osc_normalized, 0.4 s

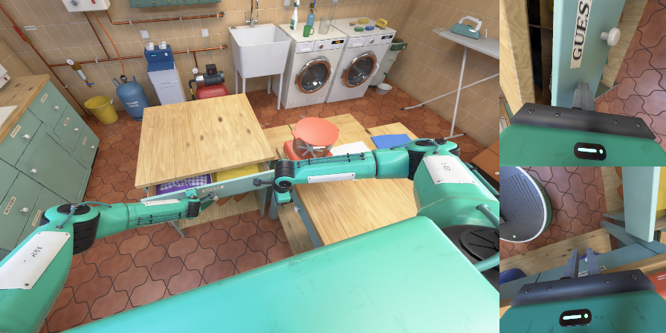R 470 -242 884, 9 -1 -100, 99 -13 9, 16. L 668 108 740, 67 0 -74, -74 0 -67, 0. Base. Camera 127 -23 1598, 60 -17 -78, -28 -96 0

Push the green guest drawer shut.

[0.000, 0.000, 0.000, 0.000, 0.000, 0.000, 0.71, 0.234, -0.005, -0.008, 0.004, -0.029, 0.002, 1.00, 0.000, 0.000, 0.000]
